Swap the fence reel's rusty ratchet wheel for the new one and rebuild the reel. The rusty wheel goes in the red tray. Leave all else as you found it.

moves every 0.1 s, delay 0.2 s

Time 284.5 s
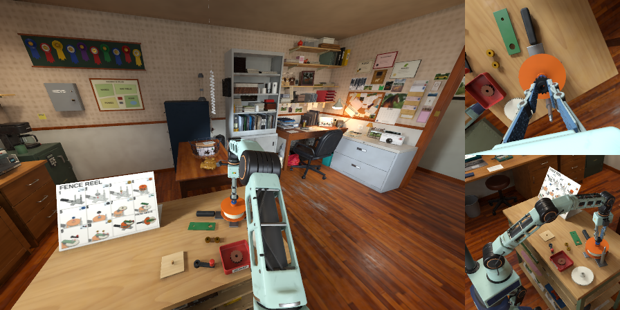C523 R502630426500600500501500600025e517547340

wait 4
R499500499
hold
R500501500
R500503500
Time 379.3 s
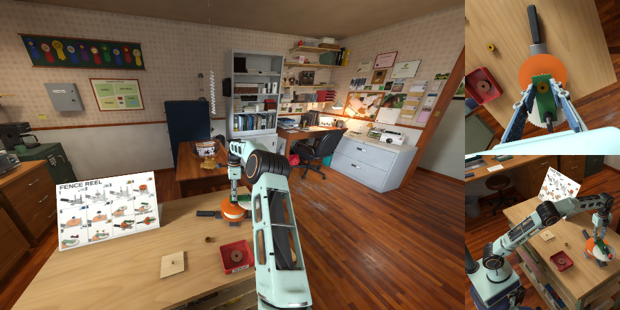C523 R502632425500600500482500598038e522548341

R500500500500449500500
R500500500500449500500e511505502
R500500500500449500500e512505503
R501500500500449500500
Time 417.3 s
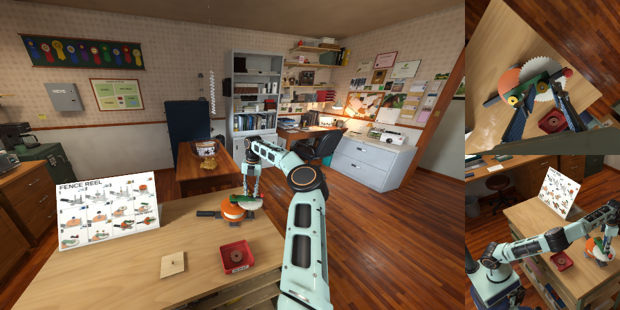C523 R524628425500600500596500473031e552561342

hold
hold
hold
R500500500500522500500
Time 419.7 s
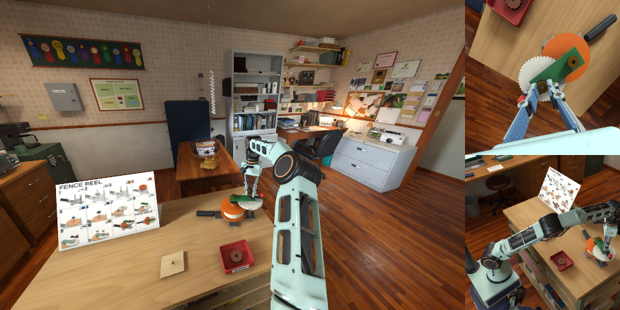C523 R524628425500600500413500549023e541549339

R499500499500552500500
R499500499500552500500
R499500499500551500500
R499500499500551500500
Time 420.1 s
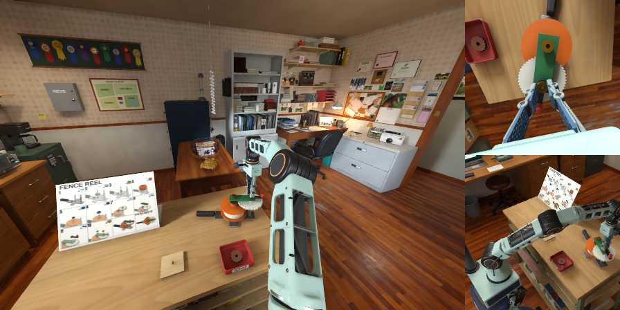C523 R524628425500600500481500598023e536547338

R499500499500551500500
R499500499500551500500e494498500
R499500500500551500500
R499500500500551500500
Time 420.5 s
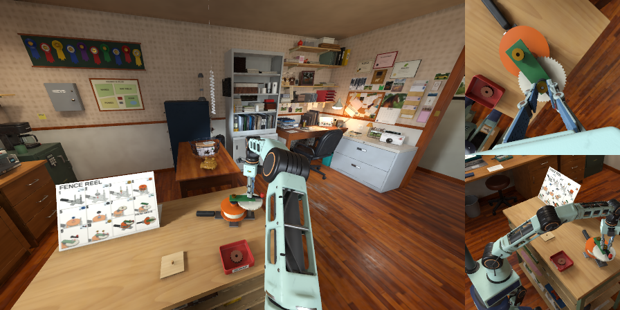C523 R524628425500600500546500589023e532546338

R499500500500547500500
R500499500500530500500
R500499500500511500500
hold
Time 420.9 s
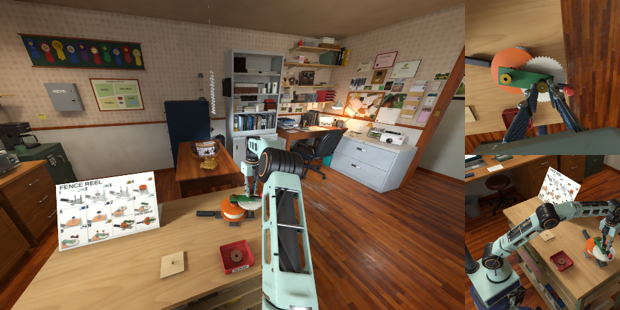C523 R524628425500600500594500534023e529545338

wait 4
R500498500
hold
hold
R500498500500500500515
R500498500500500500514
hold
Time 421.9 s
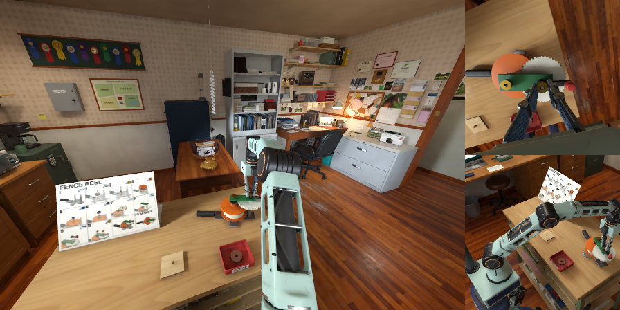C523 R524628425500600500597500524023e528545338

hold
hold
hold
R500501500500488500500
R500501500500468500500
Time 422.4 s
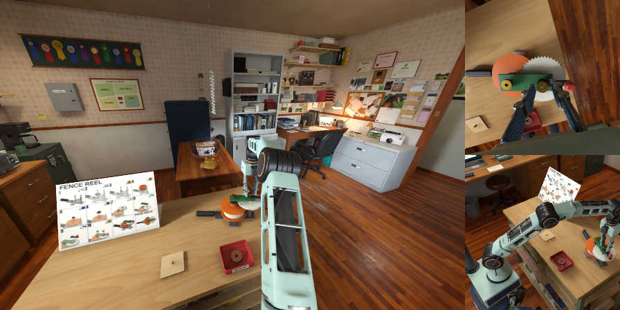C523 R524628425500600500597500524038e528545338

R500500500500454500500e511501500
R500499500500450500500e512502500
R500499500500449500500e510503500
R500500500500449500500
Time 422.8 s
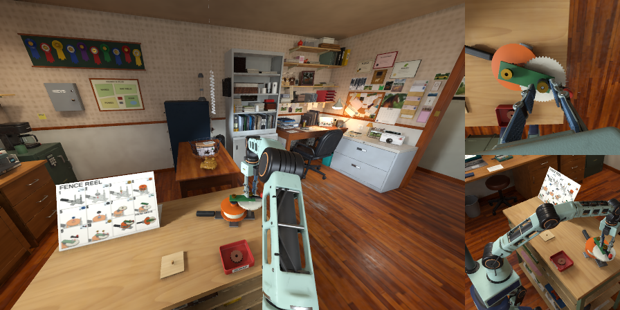C523 R524628425500600500579500561038e531545338

R500501500500449500500
R501501500500449500500
R500500499500449500500
R500500499499449500500e511505501
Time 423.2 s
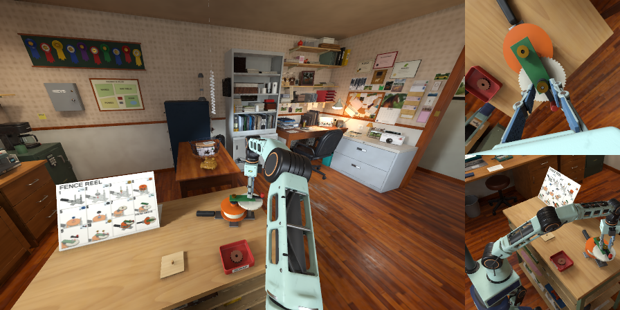C523 R524628425500600500515500599038e534546338

R500500500499448500500e512507502
R501500501500449500500
R500500500500449500500
R500500499500449500500
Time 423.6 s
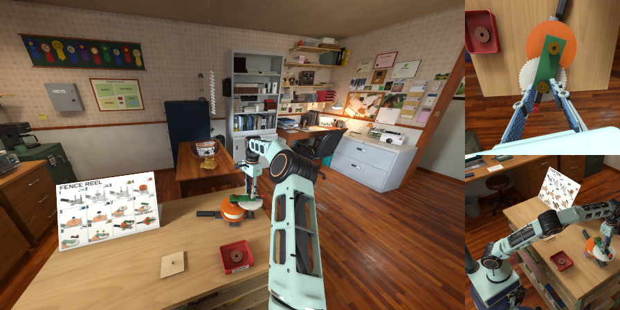C523 R524628425500600500442500581038e539548339

R499500500500449500500
R500500500500449500500e509508502
R500500500499449500500e509509503
R500501500499449500500e508507502
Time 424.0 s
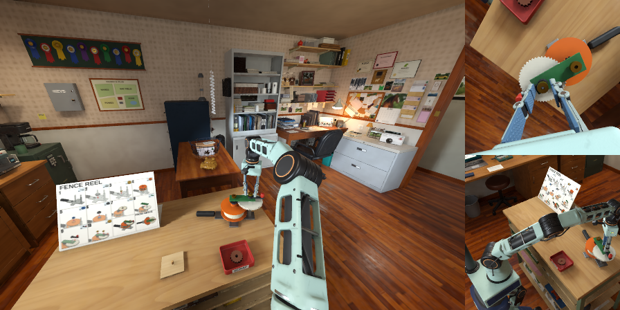C523 R524628425500600500402500518038e542549339

R499500500500449500500e507505501
R500500500500449500500
R501500500500450500500
R500500500500449500500
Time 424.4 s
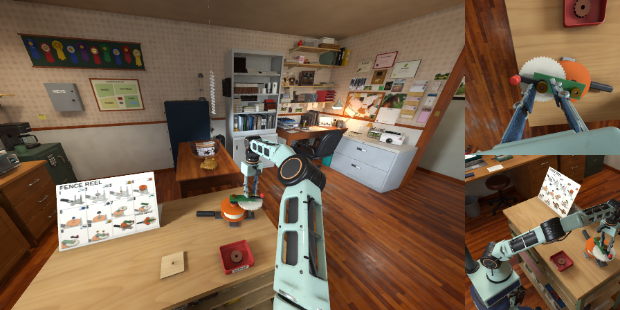C523 R524628425500600500422500437038e546553340

R499500500500448500500
R500500500500449500500e507508502
R500500500500450500500e508509502
R501500500500449500500e506508502
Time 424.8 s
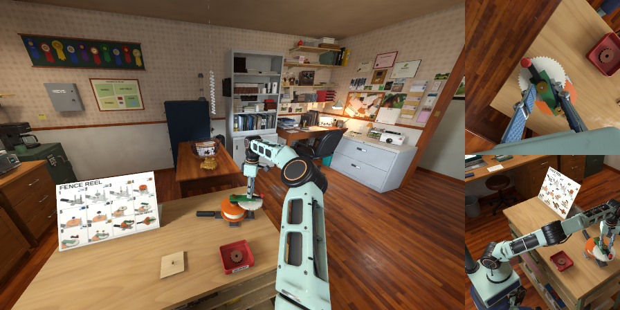C523 R524628425500600500479500402038e548555340

R500500500500448500500e505507502
R500500500500449500500e505506502
R500501501500449500500e505506502
R500501500500449500500e504506502
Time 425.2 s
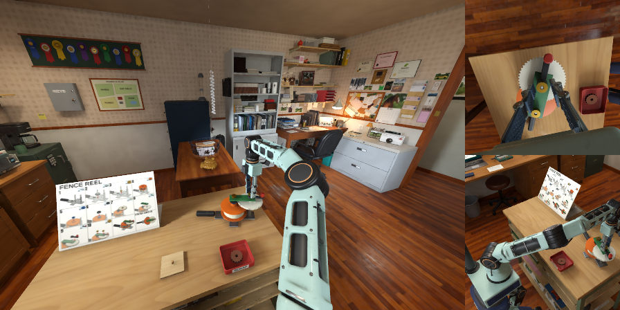C523 R524627425500600500560500420038e551559341

R500501500500461500500e503505501
R500500500500481500500e501503500
hold
hold
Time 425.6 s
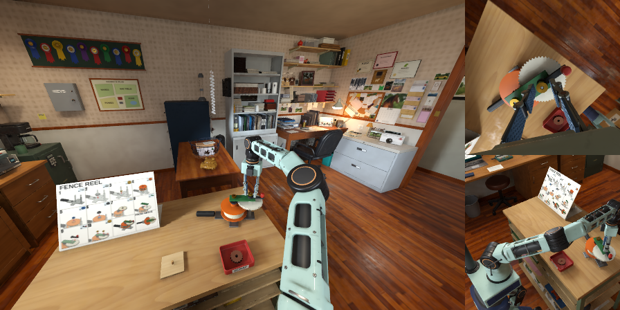C523 R524628425500600500596500472038e552561342

R500499500500501500476
R500500500
R500500500500500500500
hold
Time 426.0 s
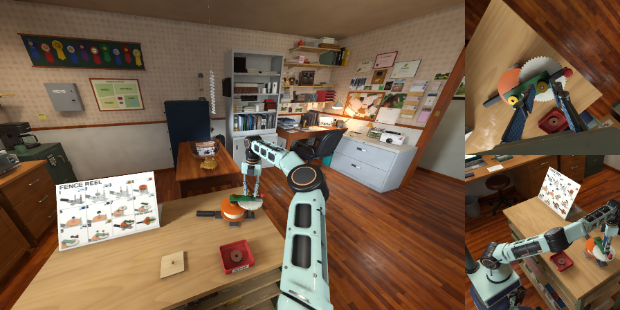C523 R524628425500600500596500473036e552561342

hold
hold
hold
hold
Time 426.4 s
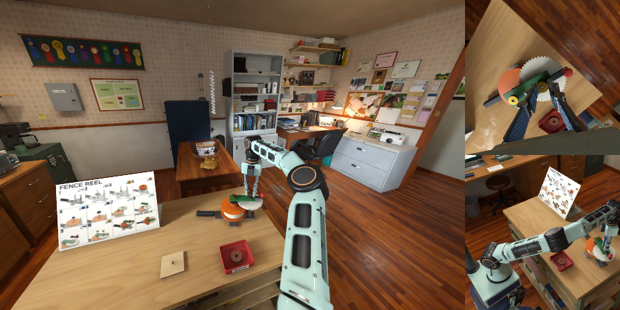C523 R524628425500600500596500473025e552561342

hold
hold
R501501500
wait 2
R501501500500521500500
R500502499500543500500
R501502499500551500500
R501502499500551500500e497495499
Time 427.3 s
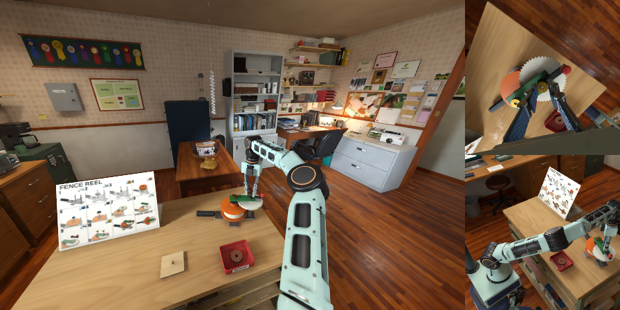C523 R524628425500600500588500453025e552560342

R501502499499552500500e497496499
R501501499499552500500e495495500
R501501499499552500500e495494499
R501501499499552499500e494494499
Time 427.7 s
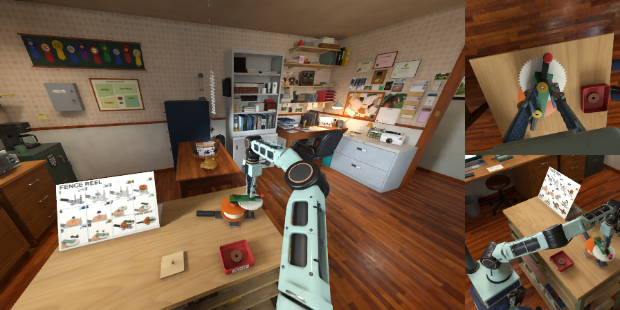C523 R524628425499600500532501405025e550557341

R501501499499552499500e494494499
R501501499499552500500e493494498
R501501499499552500500e493495498
R501501499499552500500e493495499
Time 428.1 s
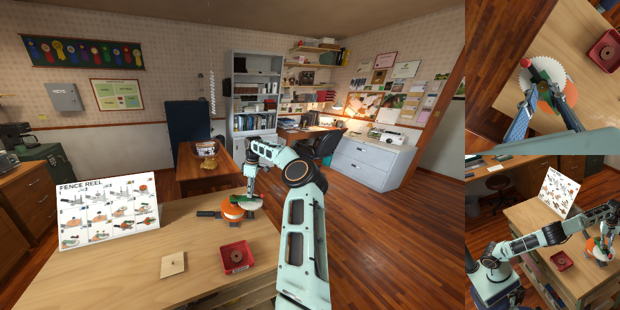C523 R524628425500600501457500410025e548555340

R501501498499552500500e493494499
R500501498499552500500e492495499
R500501498499552500500e492495499
R500501498499553500500e492495499
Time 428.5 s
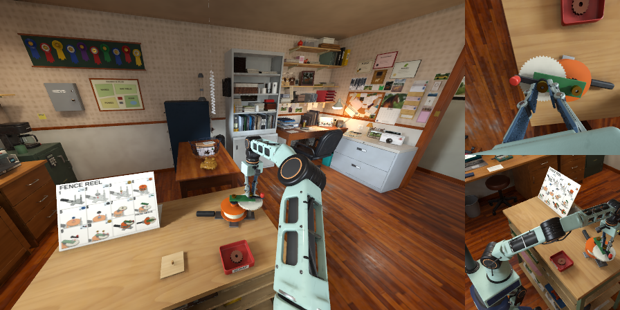C523 R524628425500600501404500474025e544551339

R500501499499552500500e492495499
R500501499499552500500e492496500
R500501499499551500500e492496499
R500501498500552500500e492495499
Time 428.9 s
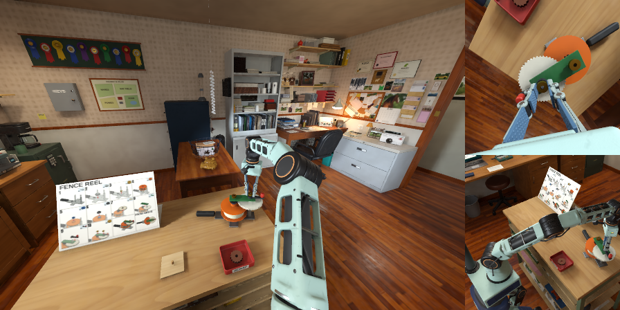C523 R524628425500600500413500549025e541549339

R500501498500552500500
R499501498499551500500
R499501498499551500500
R499501498500552500500
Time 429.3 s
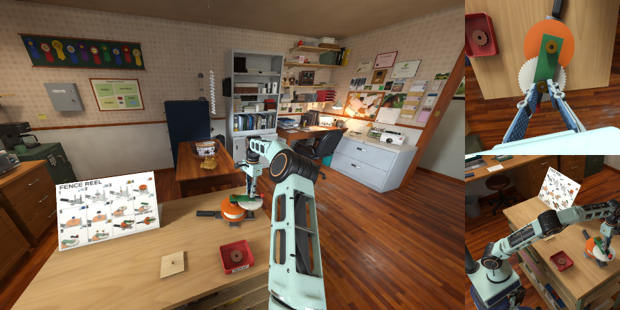C523 R525628425500600500462500593025e538547338

R499501498500551500500e493497500
R499501499499551500500e494499500
R499502499499552500500
R499502499500552500500
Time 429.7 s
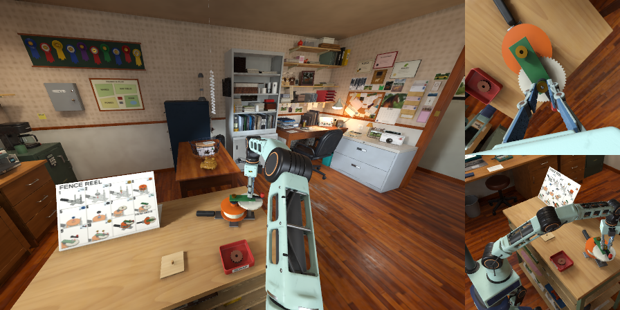C523 R524628425500600500546500589025e534546338

R499501499500551500500
R500501499499548500500
R500501500499530500500
R500501500500511500500
